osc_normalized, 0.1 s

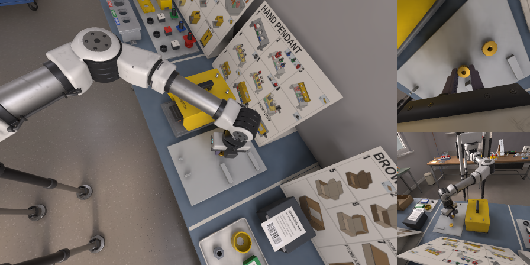R 827 -88 29, 1 1 -100, 91 -41 0, 27. Base. Camera 586 -208 652, 28 32 -91, 90 -41 14

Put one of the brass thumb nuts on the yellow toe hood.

[0.021, 0.040, 0.123, 0.001, 0.001, 0.077, 1.00, 0.000, 0.000, 0.000]
